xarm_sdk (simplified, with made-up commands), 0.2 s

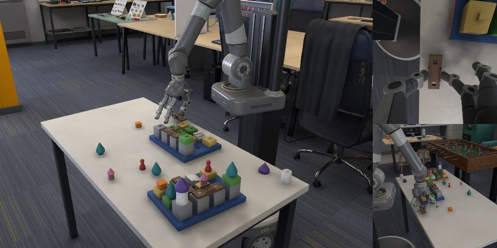R 355 -39 43, 1 0 -100, 94 33 1, 26, tips 0 -27 176, 30 96 175, 0 23 178, -30 106 171. Base. Camera 854 1399 684, -32 -85 -42, -94 35 0
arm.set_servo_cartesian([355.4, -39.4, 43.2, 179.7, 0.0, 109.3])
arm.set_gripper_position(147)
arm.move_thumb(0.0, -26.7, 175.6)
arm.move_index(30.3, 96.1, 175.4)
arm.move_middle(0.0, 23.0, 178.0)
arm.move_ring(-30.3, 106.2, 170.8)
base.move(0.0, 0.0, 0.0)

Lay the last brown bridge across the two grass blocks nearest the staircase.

arm.set_servo_cartesian([354.4, -39.0, 68.1, 179.8, 0.0, 109.3])
arm.set_gripper_position(66)
arm.move_thumb(0.0, -15.0, 171.8)
arm.move_index(30.3, 95.4, 176.2)
arm.move_middle(0.0, 5.2, 171.7)
arm.move_ring(-30.3, 99.2, 174.8)
base.move(0.2, 0.0, 0.0)
